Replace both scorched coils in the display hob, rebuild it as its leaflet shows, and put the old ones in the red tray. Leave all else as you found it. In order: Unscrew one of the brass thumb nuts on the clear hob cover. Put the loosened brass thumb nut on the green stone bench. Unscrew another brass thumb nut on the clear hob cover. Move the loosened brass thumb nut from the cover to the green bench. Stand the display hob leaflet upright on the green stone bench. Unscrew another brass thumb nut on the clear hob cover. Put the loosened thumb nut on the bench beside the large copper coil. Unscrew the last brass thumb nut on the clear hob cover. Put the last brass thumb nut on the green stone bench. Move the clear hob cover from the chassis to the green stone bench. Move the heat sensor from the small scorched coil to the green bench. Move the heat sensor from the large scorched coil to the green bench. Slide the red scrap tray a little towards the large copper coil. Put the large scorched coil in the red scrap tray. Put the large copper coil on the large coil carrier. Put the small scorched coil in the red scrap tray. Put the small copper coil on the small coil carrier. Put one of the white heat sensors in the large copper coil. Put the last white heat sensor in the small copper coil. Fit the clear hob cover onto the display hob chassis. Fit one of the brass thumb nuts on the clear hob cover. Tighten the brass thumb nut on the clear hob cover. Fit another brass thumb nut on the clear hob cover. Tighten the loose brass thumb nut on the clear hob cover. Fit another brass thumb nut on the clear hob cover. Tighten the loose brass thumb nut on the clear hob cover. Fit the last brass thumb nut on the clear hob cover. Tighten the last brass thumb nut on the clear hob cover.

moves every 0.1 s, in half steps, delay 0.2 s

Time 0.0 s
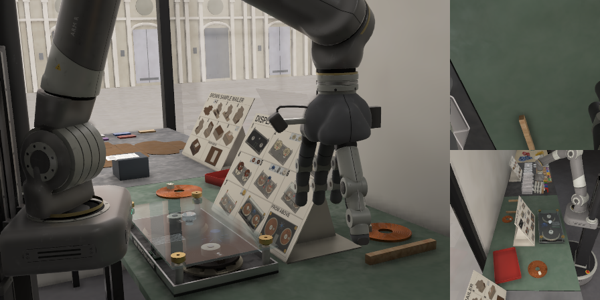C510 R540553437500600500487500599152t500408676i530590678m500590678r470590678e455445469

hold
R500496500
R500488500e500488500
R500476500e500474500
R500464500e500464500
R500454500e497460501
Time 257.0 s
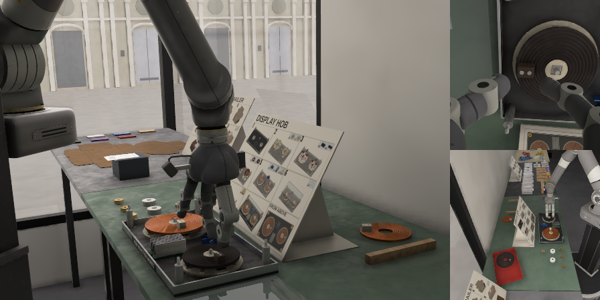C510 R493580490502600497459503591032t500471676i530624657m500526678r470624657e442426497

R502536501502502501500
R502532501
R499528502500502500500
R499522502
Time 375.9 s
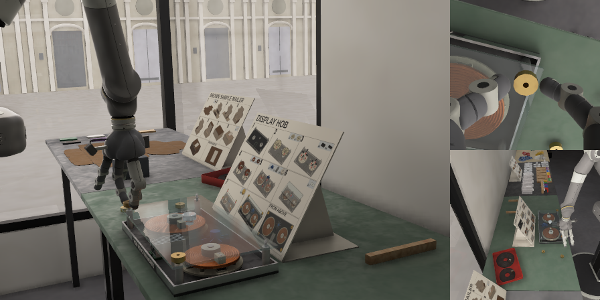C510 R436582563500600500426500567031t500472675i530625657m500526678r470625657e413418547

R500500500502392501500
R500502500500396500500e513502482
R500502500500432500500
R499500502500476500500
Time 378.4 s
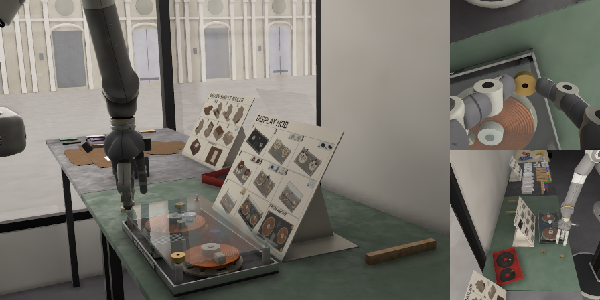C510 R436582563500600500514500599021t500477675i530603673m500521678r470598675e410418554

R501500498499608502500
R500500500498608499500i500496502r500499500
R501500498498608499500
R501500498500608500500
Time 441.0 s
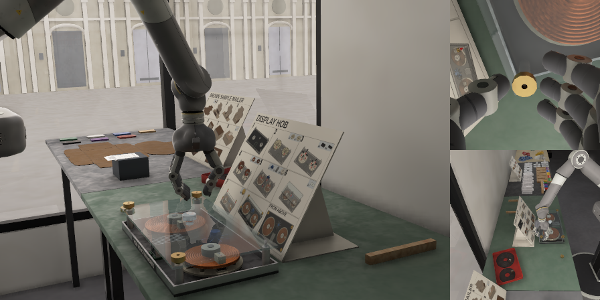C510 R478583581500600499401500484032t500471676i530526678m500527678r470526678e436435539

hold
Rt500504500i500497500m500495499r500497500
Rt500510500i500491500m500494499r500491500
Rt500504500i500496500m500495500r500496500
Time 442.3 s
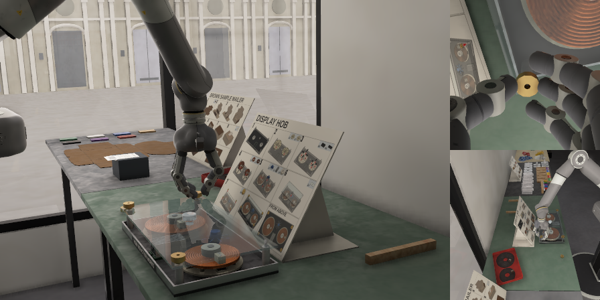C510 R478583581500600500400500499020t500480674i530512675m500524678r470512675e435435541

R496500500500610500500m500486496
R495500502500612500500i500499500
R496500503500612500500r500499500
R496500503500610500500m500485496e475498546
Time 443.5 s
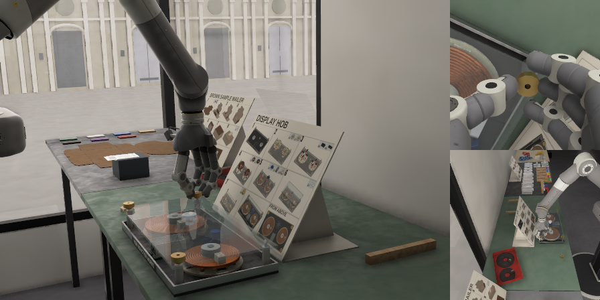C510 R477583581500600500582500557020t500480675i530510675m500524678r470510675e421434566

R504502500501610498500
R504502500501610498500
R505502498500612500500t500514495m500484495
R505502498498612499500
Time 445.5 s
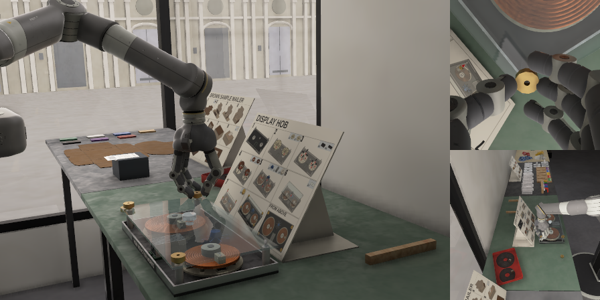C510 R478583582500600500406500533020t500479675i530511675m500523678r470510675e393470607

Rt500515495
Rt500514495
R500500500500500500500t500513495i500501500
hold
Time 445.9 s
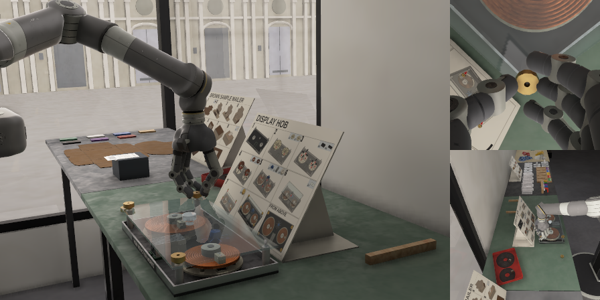C510 R478583582501600500406501535020t500480675i530510675m500523678r470510675e392470607

R498500499
hold
R500500500
hold
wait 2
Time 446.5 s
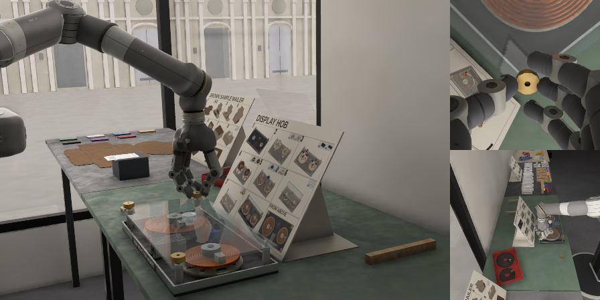C510 R478582582501600500406501535022t500479676i530511675m500525679r470510675e392471607

hold
Rt500507498m500492498
Rt500501500m500499500
Rt500498500i500502500m500501500r500502500
Rt500497499i500503500m500502499r500503500
Rt500496499i500505500m500503499r500505500
Rt500492500i500511502m500507500r500512502
Ri500512502m500505500r500513502
Rt500494501i500510502m500501500r500511502
Ri500507502m500498500r500507502
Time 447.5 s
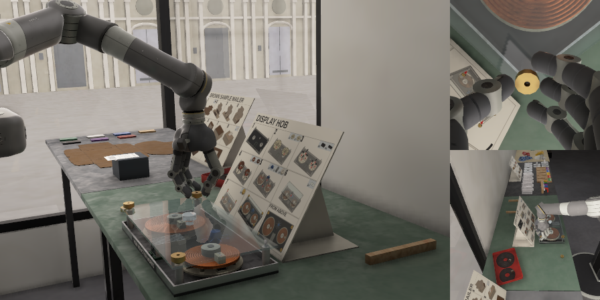C510 R478583582501600500406501535033t500474675i530519676m500530678r470519676e392470607

Rr500504501
R498492499
R496478498
R488462503501488503500i500501500r500501500
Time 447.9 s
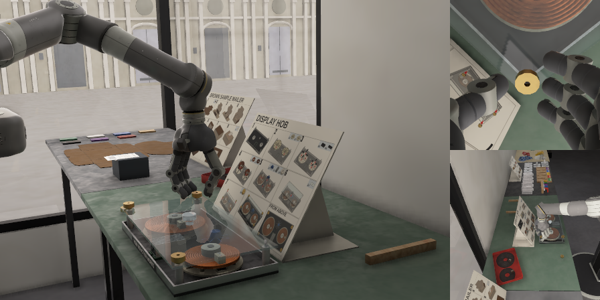C510 R478582582501600500406501535036t500470676i530527678m500529678r470527678e392470607

R474452507501466503500
R459460516500440500500
R443484521500416500500
R434502526500402500500
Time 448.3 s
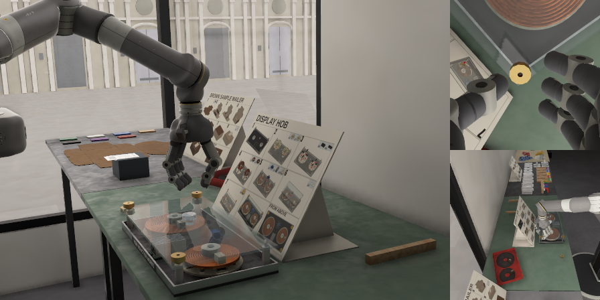C510 R473573583500600501401500510036t500470676i530528678m500528678r470528678e387459605

R433510527500400500500
R431510527499398502500
R431510527499398502500
R431512527500398500500
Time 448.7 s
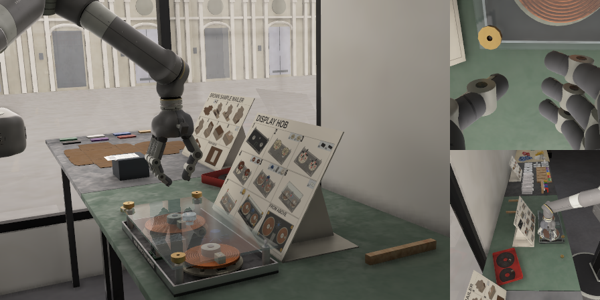C510 R460574589500600501416500446036t500470676i530529678m500528678r470528678e379447600

R431512527500400500500
R431512527500400500500
R431512527501398503500
R433510527501398503500
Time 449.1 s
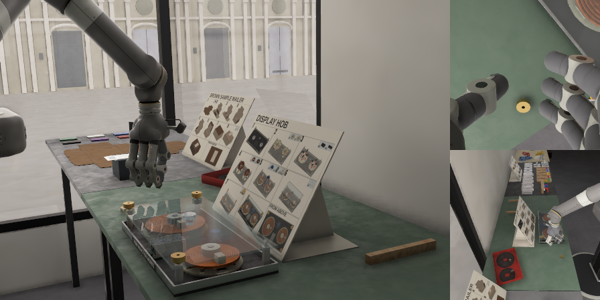C510 R444577595500600500479500402036t500470676i530529678m500528678r470528678e375436594

R434510526500402500500e491472478
R439518524500412500500e494484486
R448528519500426500500e507496495
R467532513502448501500e515504501
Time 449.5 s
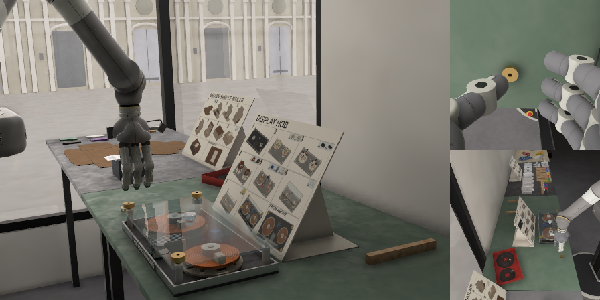C510 R429580601500600500554500416036t500470676i530529678m500528678r470528678e374430589

R483532507501474503500e519512507
R493524501499492502500
R498510499500498500500
hold
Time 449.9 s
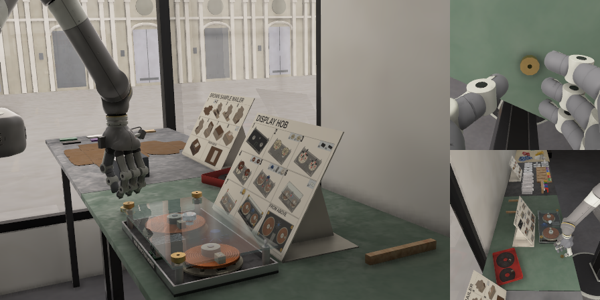C510 R423587603499600499578500438036t500470676i530529678m500528678r470528678e376432590

R500500500
hold
R504508500500498500500
R509522495501494498500
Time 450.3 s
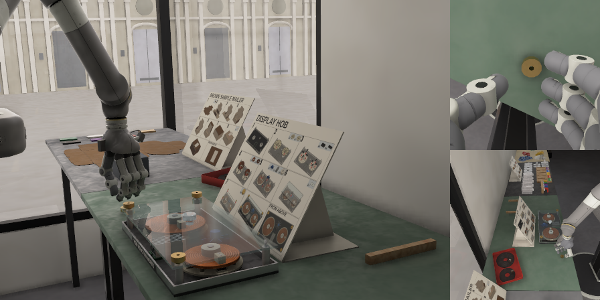C510 R423588603499600500579500438036t500470676i530529678m500528678r470528678e377432590

R512532495503492499500
R511534496502494501500
R508530497
R501526498
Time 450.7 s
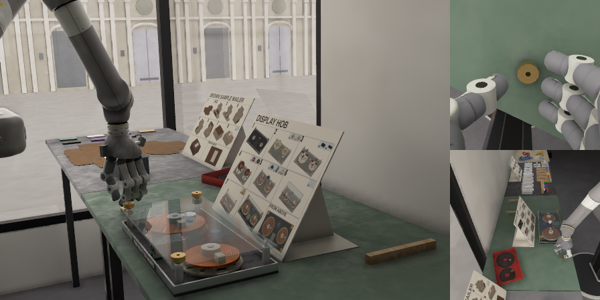C510 R425593603500600500581501442036t500470676i530529678m500528678r470528678e383436591

R500518500
R500508500
hold
hold
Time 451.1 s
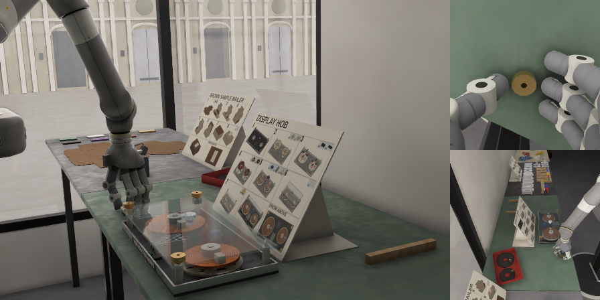C510 R425598602499600500582501442035t500470676i530528678m500528678r470528678e386439593

hold
Rt500508500i500492500m500491500r500492500
Rt500502500i500499500m500499500r500499500
Rt500507498i500497499m500496499r500497499
Rt500512496i500494498m500494498r500494498
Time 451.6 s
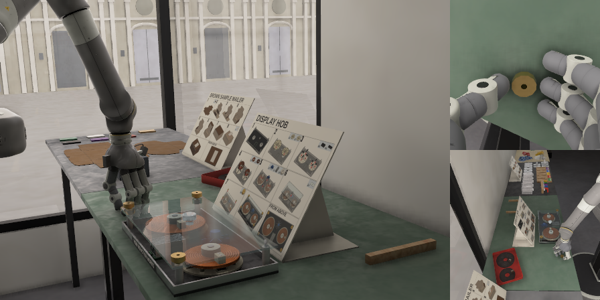C510 R425598602500600500582501442028t500473676i530525678m500524678r470525678e386438593

Rt500516495i500491498m500491498r500491498
Rm500492498
R500494500i500495499m500489497r500495499
R501486498m500487496
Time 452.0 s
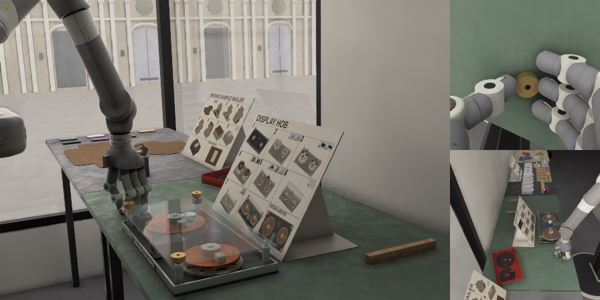C510 R425598602500600500582501442021t500481674i530518676m500525678r470518676e386438593

R501472498500498500500i500497500m500485496r500497500
R501458498
R511446487500488500500t500509497
R527442467500472500500m500484496
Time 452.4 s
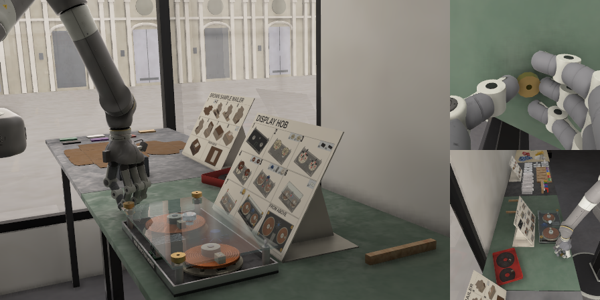C510 R425592602500600501582501443020t500481674i530514676m500525679r470514676e383434590

R549452446500454500500
R566470425498436499500
R573484415498428499500
R573488413499426502500t500510497i500499500m500483494r500499500
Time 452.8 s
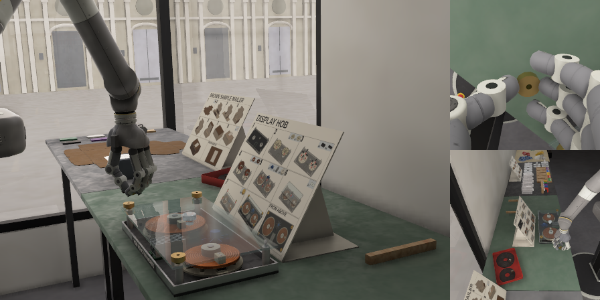C510 R435582591500600501597500474020t500481674i530514676m500525679r470514676e390425579

R573486413499426502500
R575486414500426500500e562490437
R575486414498426499500e558492435
R573486413498426499500e557494430
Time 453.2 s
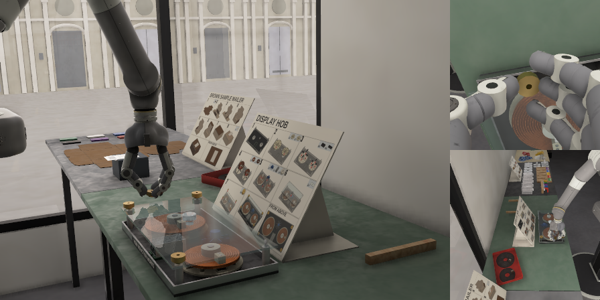C510 R452579572500600500595500531020t500482674i530513676m500525679r470513676e407422564

R574486412500426500500e551498427
R573486413500426500500e547502427
R575486414500424500500e542504427
R575486414500424500500e540506426
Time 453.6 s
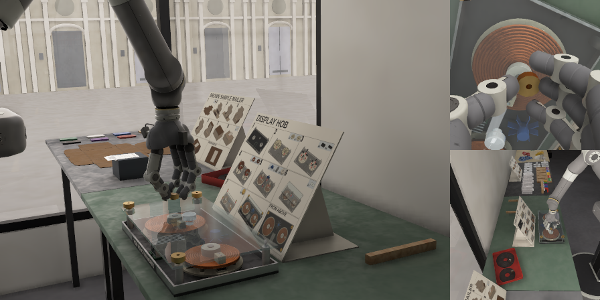C510 R468576552500600500563500578020t500482674i530513676m500525679r470513676e418421547

R573486413498426499500
R573486413499426497500
R573486413501426498500i500499500m500482494r500499500
R575486414500426500500
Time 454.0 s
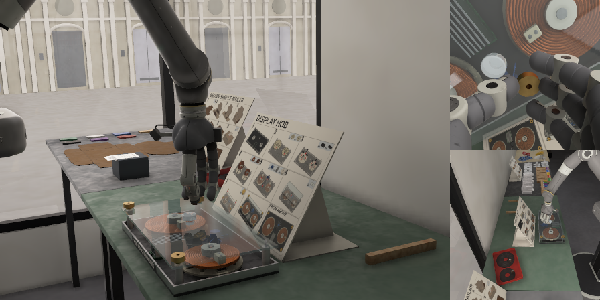C510 R485573533500600500509500600020t500482674i530513676m500525679r470513676e427423531

R575486414500426500500
R575486414500424500500
R573486415501426498500
R572488417501428498500
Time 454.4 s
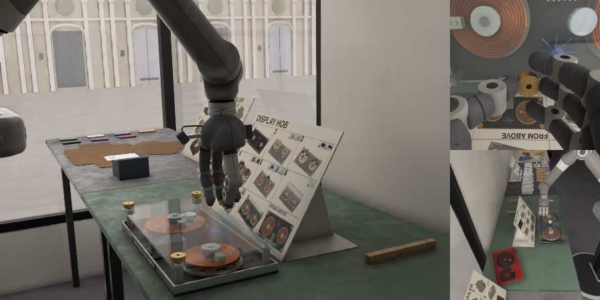C510 R501570514500600500453500588020t500482674i530512676m500525679r470512676e433429513

R564496424498434499500e525538448
R552510439498446499500
R534520463501464498500e518536458
R516526481501484498500e512528466
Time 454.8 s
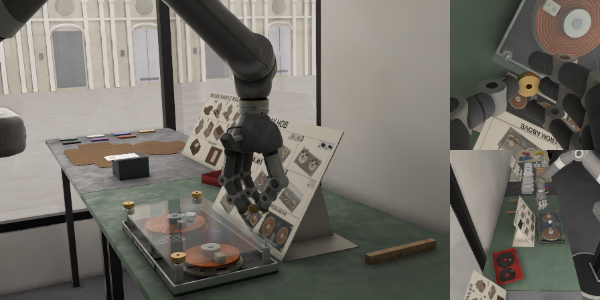C510 R515569497499600500416500555020t500482674i530512676m500525679r470512676e439437501

R505522494499496497500
hold
Rt500509498m500481494
R500498500500500500500
